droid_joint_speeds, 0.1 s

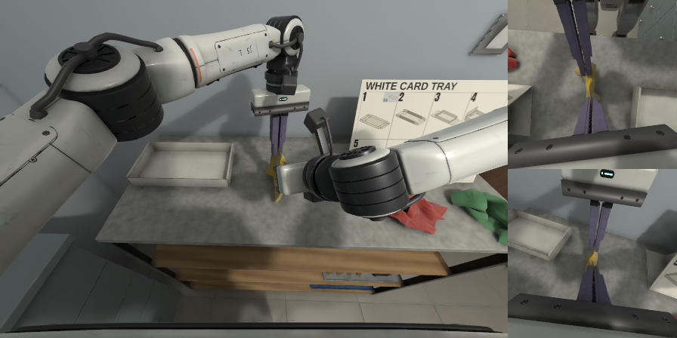R joints 110 35 -110 140 -132 78 103, 438 -84 1020, 68 14 -72, 20 -98 0, 3. L joints 100 -11 -97 39 -69 96 -118, 516 -65 1017, -15 -4 -99, -20 98 -1, 4. Torso joints 388. Base. Head 0 49. Camera 148 0 1355, 66 0 -75, 0 -100 0

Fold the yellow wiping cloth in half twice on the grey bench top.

[0.04, 0.36, -0.09, -0.09, -0.02, -0.57, -0.73, 1.00, 0.02, 0.14, 0.01, 0.09, 0.03, -0.05, 0.43, 1.00, 0.000, 0.000, 0.000, 0.00, 0.00, 0.00]
